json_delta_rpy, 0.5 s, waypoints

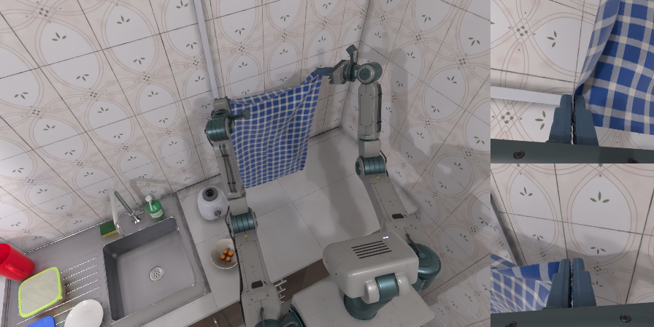R 825 -373 1547, 86 42 -31, 44 -90 0, 2. L 826 31 1545, 85 -46 -26, -32 -4 -95, 2. Camera -10 277 2236, 60 -20 -77, -41 -91 -8

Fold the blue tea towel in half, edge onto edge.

{"right": {"position": {"x": 6.3, "y": -23.0, "z": -13.6}, "rotation": {"roll": 0.6, "pitch": -0.5, "yaw": -5.2}}, "left": {"position": {"x": 2.8, "y": -20.3, "z": -28.1}, "rotation": {"roll": -5.6, "pitch": 3.3, "yaw": -2.9}, "grip": 0.00}}
